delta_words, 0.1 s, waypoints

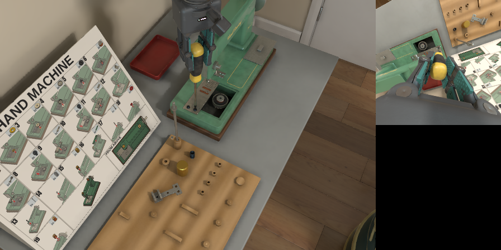R 12 597 598, 0 100 0, -93 0 -38, 28. Base. Camera 840, -1 82 57, 100 1 0

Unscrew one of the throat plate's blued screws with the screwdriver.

R right 1 up 6 near 1 cw 12 tipright 1 close 28 B500500500
